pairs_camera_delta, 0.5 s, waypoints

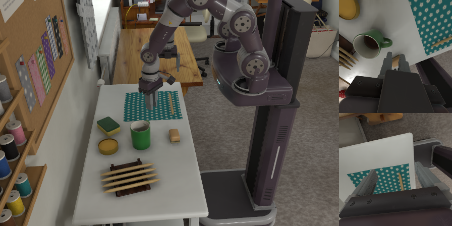R -9 -225 1631, 2 83 56, 100 -5 5, 94. L -72 -33 1282, 0 83 56, 57 -46 68, 20. Base. Camera 833, -1 -83 -56

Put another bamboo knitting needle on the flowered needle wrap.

R: position x=+0 y=+0 z=+0 rotation rx=+0.1 ry=+0.0 rz=+0.0 | L: position x=-56 y=+104 z=-129 rotation rx=-0.7 ry=-28.8 rz=-19.1 | base forward=+0 left=+0 turn_left=+0.0
